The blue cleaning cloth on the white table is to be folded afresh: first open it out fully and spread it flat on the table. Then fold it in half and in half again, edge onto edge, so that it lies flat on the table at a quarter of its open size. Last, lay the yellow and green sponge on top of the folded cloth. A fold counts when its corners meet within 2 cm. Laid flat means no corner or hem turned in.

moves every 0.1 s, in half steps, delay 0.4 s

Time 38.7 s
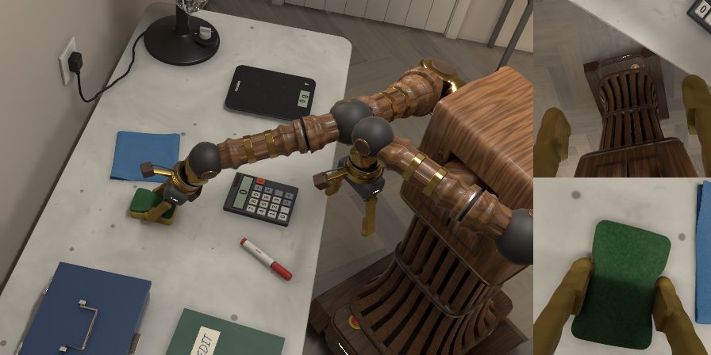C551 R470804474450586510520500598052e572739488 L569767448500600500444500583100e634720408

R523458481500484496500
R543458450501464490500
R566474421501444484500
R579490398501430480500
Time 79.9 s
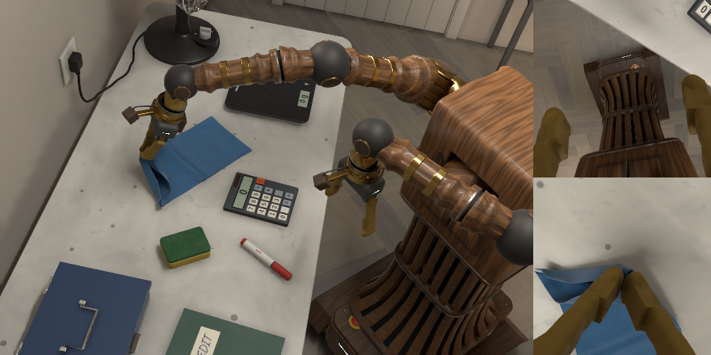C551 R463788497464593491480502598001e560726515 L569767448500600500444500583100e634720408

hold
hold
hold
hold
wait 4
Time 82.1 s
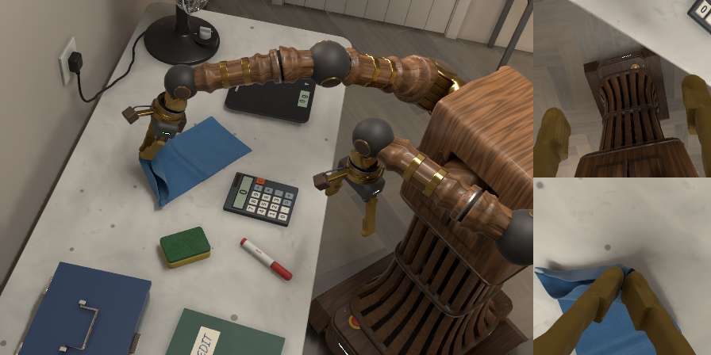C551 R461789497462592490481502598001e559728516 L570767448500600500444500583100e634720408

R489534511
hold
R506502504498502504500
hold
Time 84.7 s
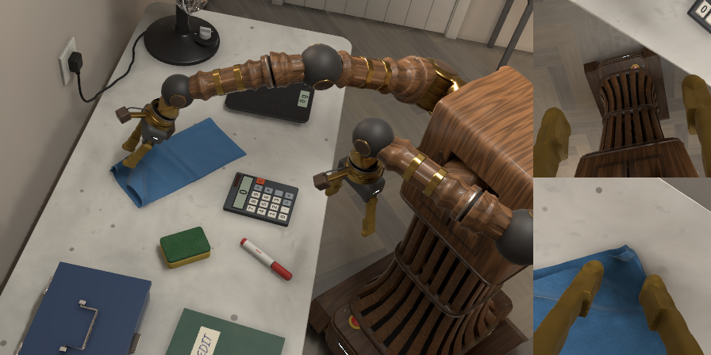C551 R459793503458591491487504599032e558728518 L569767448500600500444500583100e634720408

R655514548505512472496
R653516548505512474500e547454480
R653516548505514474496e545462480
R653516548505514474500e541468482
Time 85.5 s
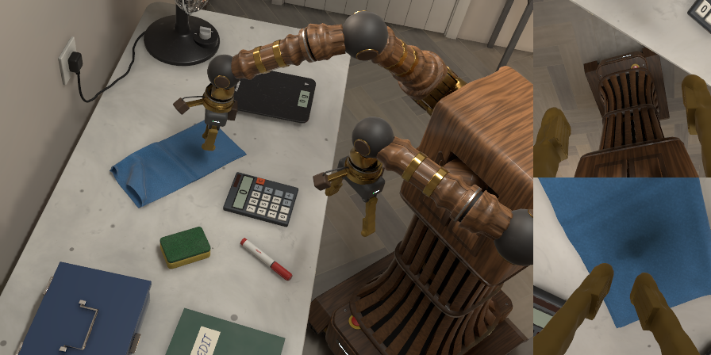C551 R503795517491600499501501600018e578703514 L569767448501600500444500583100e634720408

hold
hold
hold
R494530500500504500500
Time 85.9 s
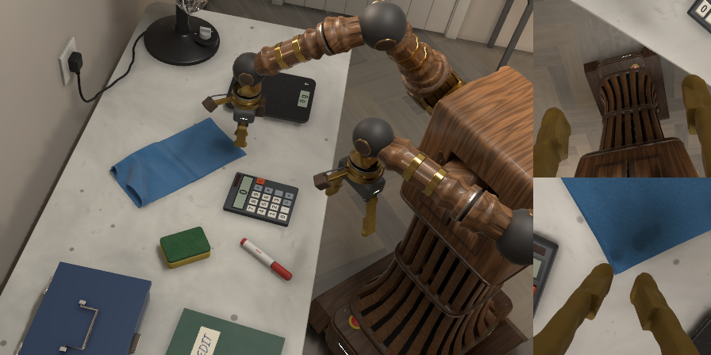C551 R517797521499600500506500600018e583699514 L569767448500600500444500583100e634720408

R488558499500506500500
R488566501500506500500
R494550500500504500500
R500526502
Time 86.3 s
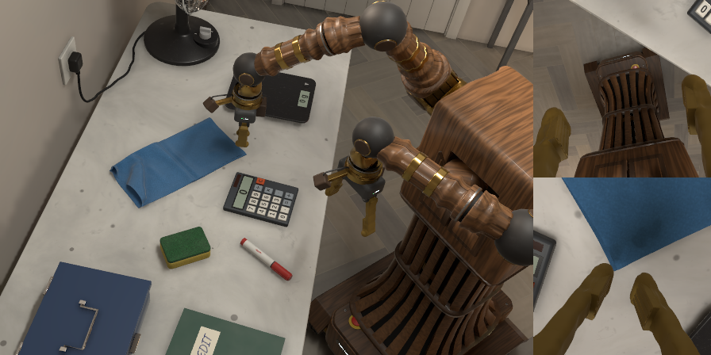C551 R517798521500600500506500600018e582699514 L570767448500600500444500583100e634720408

hold
hold
hold
R506500502
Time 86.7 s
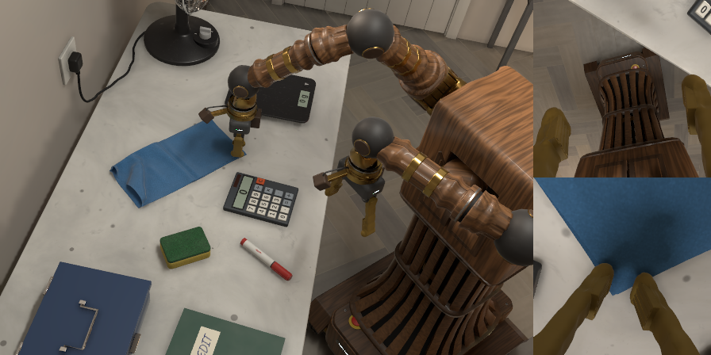C551 R515807521500600500509500600018e577704514 L569767448500600500444500583100e634720408

R514500501
R526500501
R536500502
R540500502
R540500502500500500491
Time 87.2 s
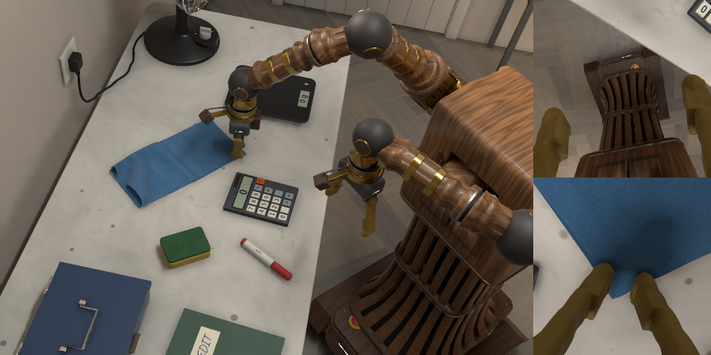C551 R516807521500600500509500600018e577704514 L569767448500600500444500583100e634720408

R530500502500500500491
R518502501500500500492
hold
R502500502500500500495
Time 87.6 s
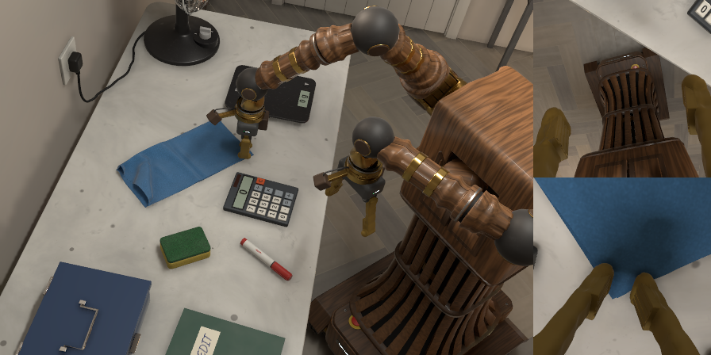C551 R521807521500600500509500600016e580701514 L569767448500600500444500583100e634720408

hold
hold
R502498502
hold
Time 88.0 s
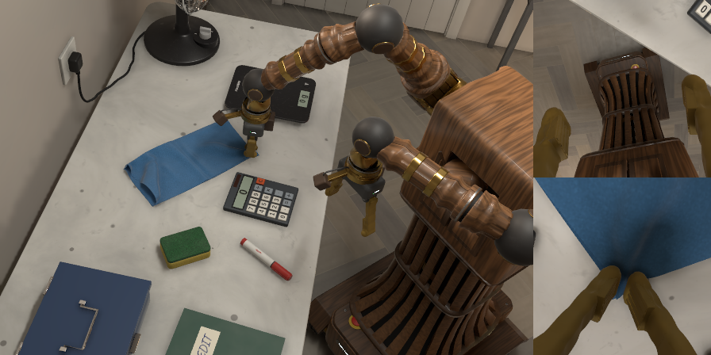C551 R523808521500600500509500600001e581700514 L569767448500600500444500583100e634720408

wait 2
R486478499500506500500
R466454498500512500500
R444428495500520500500
R434418495500524500500
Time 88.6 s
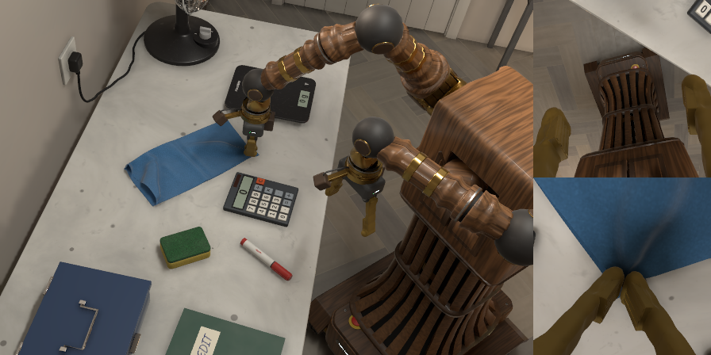C551 R523808521500600500509500600001e581700514 L569767448500600500444500583100e634720408

R448436497
R472464499500510500500
hold
R500496502
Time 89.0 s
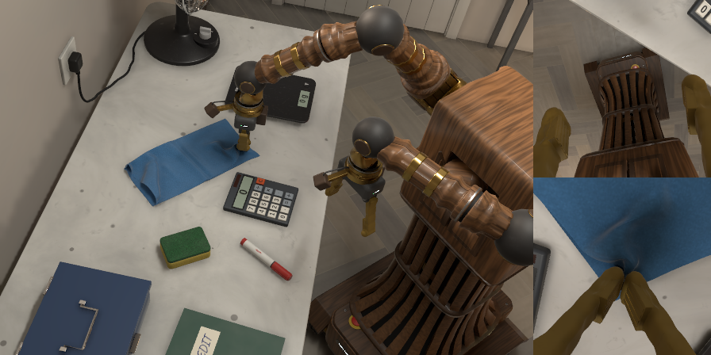C551 R515799520500600500518500598001e581701512 L569767448500600500444500583100e634720408

hold
hold
hold
hold
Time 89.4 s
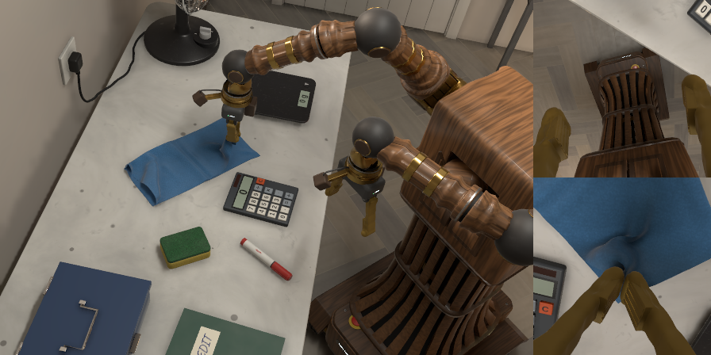C551 R512794520500600500522500598001e581702512 L569767448500600500444500583100e634720408

hold
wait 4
R463484514500514500500
R423470528500526500500
R392466544500534500500
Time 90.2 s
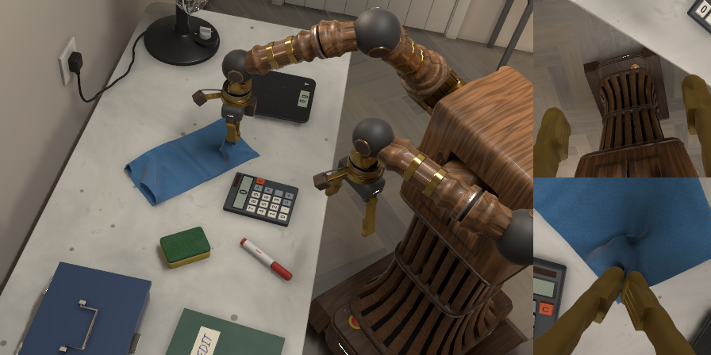C551 R512794520500600500522500598001e581702512 L569767448500600500444500583100e634720408

R385474552500538500500
R389494566500540500500
R400514577500542502500
R410534587500548504500
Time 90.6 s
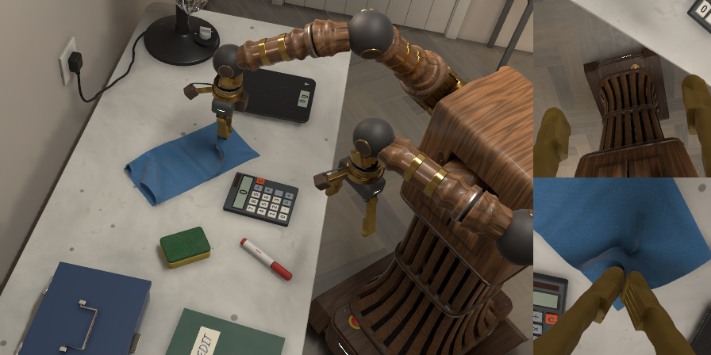C551 R502791523500600500532500595001e574706515 L569767448500600500444500583100e634720408

R423542590500554506500
R444544583498562508500
R466544576498568508500
R484540569498574508500
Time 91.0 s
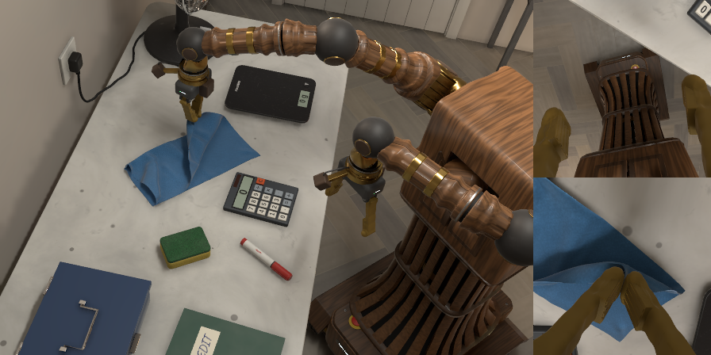C551 R484791534501600500553499585000e560721525 L569767448500600500444500583100e634720408

R495536564498576506500
R505530564498578504500
R517524563498578500500
R529516563498576496500
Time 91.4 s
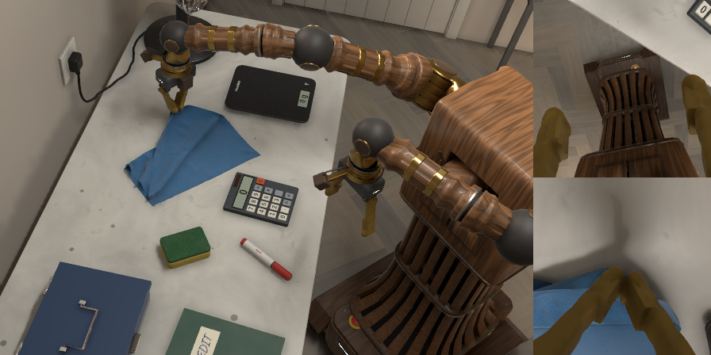C551 R475799548497600500583502556000e553732534 L569767448500600500444500583100e634720408

R535512562498574492500
R535508556500566494500
R532506546500556496500e488532509
R524504531500538498500e492532502
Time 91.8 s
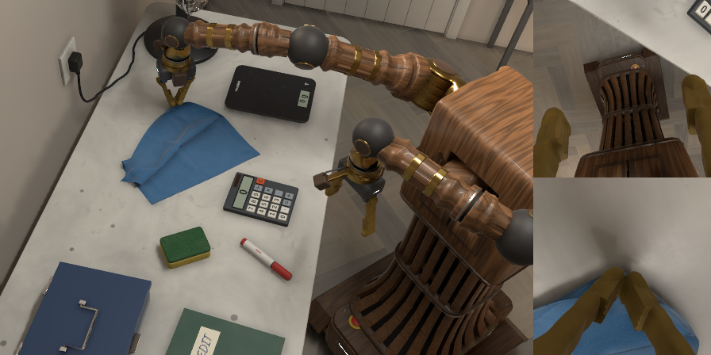C551 R476803556497600500598502520000e552735539 L569767448500600500444500583100e634720408

R515502515500520500500e490532501
hold
hold
hold
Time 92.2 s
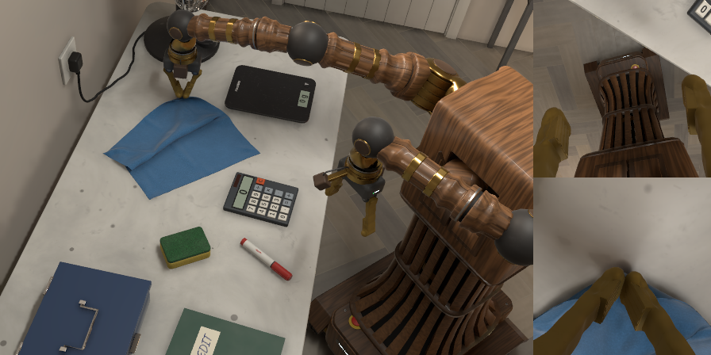C551 R480804565500600500599500487000e552735541 L569767448500600500444500583100e634720408

hold
hold
hold
hold
hold
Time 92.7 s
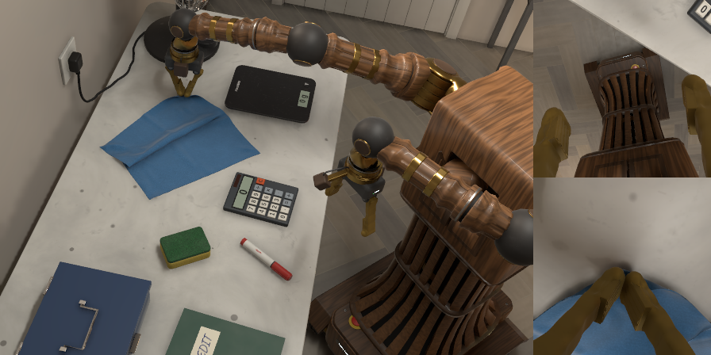C551 R480805565500600500599500484000e552735540 L569767448500600500444500583100e634720408

R506498498500500500540
R506498498500500500540
R508498500500500500540
R508498500500500500536
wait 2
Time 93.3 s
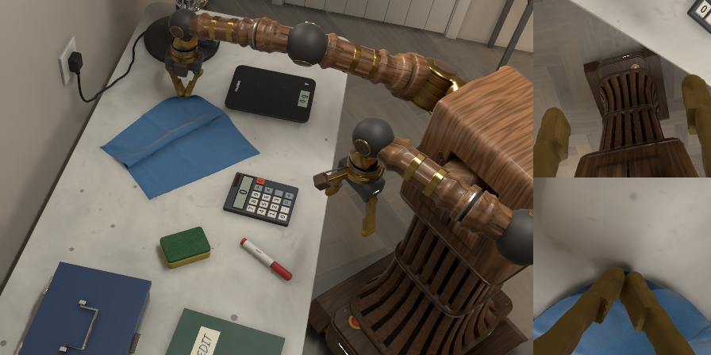C551 R480805565501600500599499484018e552735540 L569767448500600500444500583100e634720408

R506486500
R508464502
R506442492500496502500
R501434474500492504500
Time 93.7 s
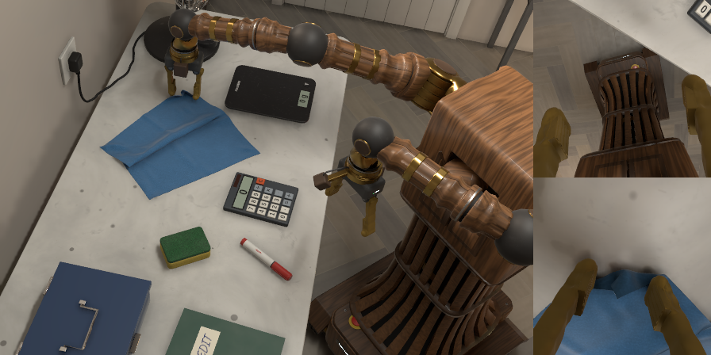C551 R480805565501600500599499484046e552735540 L569767448500600500444500583100e634720408

R493438446500484504500
R486452419500478506500
R488468419500478506500
R495484442500484506500
